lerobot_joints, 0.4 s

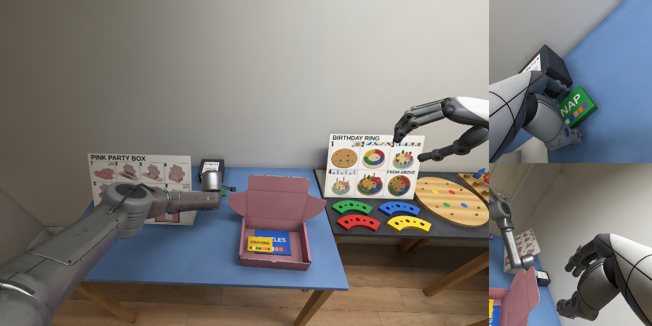R joints 91 116 -105 119 -8 36 93, 486 -353 1329, 27 39 -88, 50 72 47, 48, tips 13 19 134, 25 83 135, 7 83 135, -11 84 131. L joints 61 19 -100 48 35 -40 82, 785 137 816, -1 13 -99, -100 -3 1, 33, tips 16 -32 134, 25 -120 132, 6 -44 70, -10 -41 64. Torso joints 884. Base. Head 0 41. Camera 140 -3 1590, 75 0 -66, 0 -100 0
{"right_j1.pos": 90.9, "right_j2.pos": 116.5, "right_j3.pos": -105.2, "right_j4.pos": 119.3, "right_j5.pos": -8.0, "right_j6.pos": 36.4, "right_j7.pos": 92.6, "right_grip.pos": 46, "right_thumb_x.pos": 13.4, "right_thumb_y.pos": 18.9, "right_thumb_z.pos": 133.9, "right_index_x.pos": 24.8, "right_index_y.pos": 83.0, "right_index_z.pos": 135.4, "right_middle_x.pos": 6.8, "right_middle_y.pos": 83.0, "right_middle_z.pos": 135.3, "right_ring_x.pos": -10.9, "right_ring_y.pos": 84.3, "right_ring_z.pos": 131.0, "left_j1.pos": 60.9, "left_j2.pos": 19.3, "left_j3.pos": -99.6, "left_j4.pos": 48.2, "left_j5.pos": 35.2, "left_j6.pos": -40.2, "left_j7.pos": 82.0, "left_grip.pos": 32, "left_thumb_x.pos": 15.5, "left_thumb_y.pos": -32.0, "left_thumb_z.pos": 134.0, "left_index_x.pos": 25.3, "left_index_y.pos": -119.5, "left_index_z.pos": 132.1, "left_middle_x.pos": 6.1, "left_middle_y.pos": -43.7, "left_middle_z.pos": 69.5, "left_ring_x.pos": -10.4, "left_ring_y.pos": -40.8, "left_ring_z.pos": 63.6, "t1.pos": 883.9, "forward.pos": 0.0, "left.pos": 0.0, "turn_left.pos": 0.0, "pan.pos": 0.1, "tilt.pos": 41.4}

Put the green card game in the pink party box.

{"right_j1.pos": 90.9, "right_j2.pos": 116.5, "right_j3.pos": -105.2, "right_j4.pos": 119.3, "right_j5.pos": -8.0, "right_j6.pos": 36.5, "right_j7.pos": 92.6, "right_grip.pos": 46, "right_thumb_x.pos": 13.7, "right_thumb_y.pos": 19.0, "right_thumb_z.pos": 134.1, "right_index_x.pos": 24.8, "right_index_y.pos": 83.3, "right_index_z.pos": 135.4, "right_middle_x.pos": 6.8, "right_middle_y.pos": 82.9, "right_middle_z.pos": 135.3, "right_ring_x.pos": -10.9, "right_ring_y.pos": 84.4, "right_ring_z.pos": 131.0, "left_j1.pos": 60.9, "left_j2.pos": 19.4, "left_j3.pos": -99.6, "left_j4.pos": 48.3, "left_j5.pos": 35.0, "left_j6.pos": -40.3, "left_j7.pos": 82.1, "left_grip.pos": 30, "left_thumb_x.pos": 15.5, "left_thumb_y.pos": -34.0, "left_thumb_z.pos": 133.0, "left_index_x.pos": 25.4, "left_index_y.pos": -119.5, "left_index_z.pos": 132.2, "left_middle_x.pos": 6.0, "left_middle_y.pos": -43.7, "left_middle_z.pos": 69.4, "left_ring_x.pos": -10.5, "left_ring_y.pos": -40.7, "left_ring_z.pos": 63.5, "t1.pos": 883.8, "forward.pos": 0.0, "left.pos": -0.1, "turn_left.pos": 0.0, "pan.pos": 0.1, "tilt.pos": 41.4}
